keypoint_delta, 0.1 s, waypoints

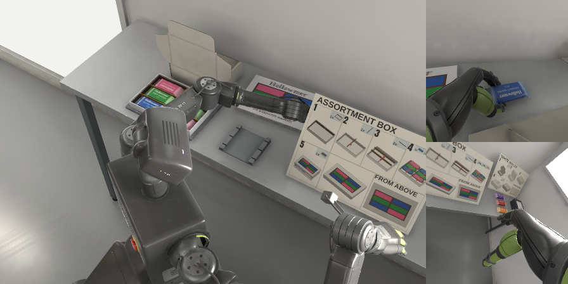R 330 1031 527, 0 100 0, 90 0 44, 96, tips 15 -12 123, 21 106 124, 4 106 125, -13 107 122, -28 104 102. L 405 1299 1133, 59 73 -35, -51 1 -86, 43, tips 15 -17 124, 23 -75 125, 6 -76 125, -10 -40 59, -21 -39 54. Base. Camera 1329, -3 76 64, 100 3 0

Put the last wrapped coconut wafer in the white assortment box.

R499500500501500499501500499t500500500 L474458532507501512492501488t502469491i498517496m500515496r500499497l500499499 B500499500
